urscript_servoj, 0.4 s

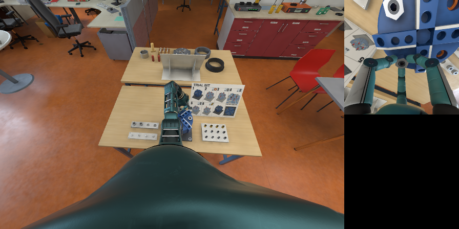R joints 5 39 58 -40 -93 -98, 586 -117 196, 0 0 -100, 2 100 0, 24, tips 0 -20 152, 18 10 151, -17 10 152. Torso joints 797. Camera 99 -7 917, 52 -5 -85, -9 -100 0
servoj([0.0901, 0.6887, 1.0044, -0.6991, -1.6161, -1.7035])
rq_move(214)
set_thumb([0.000, -0.020, 0.152])
set_index([0.018, 0.010, 0.151])
set_middle([-0.017, 0.010, 0.152])
set_torso([0.797])

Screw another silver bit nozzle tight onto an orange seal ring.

servoj([0.0937, 0.7880, 0.8096, -0.6851, -1.7380, -1.4144])
rq_move(240)
set_thumb([0.000, -0.006, 0.146])
set_index([0.002, 0.001, 0.143])
set_middle([0.000, 0.000, 0.143])
